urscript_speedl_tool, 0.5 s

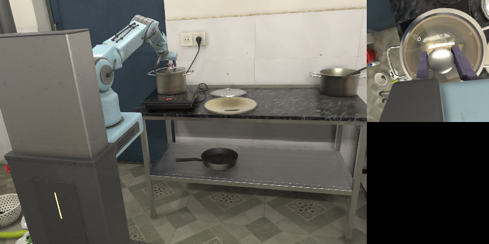R -118 315 1801, 16 81 57, 96 0 -26, 42. Base. Camera 961, -2 36 93, 100 7 0

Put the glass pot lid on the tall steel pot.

speedl(in_tool([-0.002, 0.003, 0.001, 0.01, 0.00, 0.00]), a=5)
rq_move(24)
set_base([0.000, 0.000, 0.000])
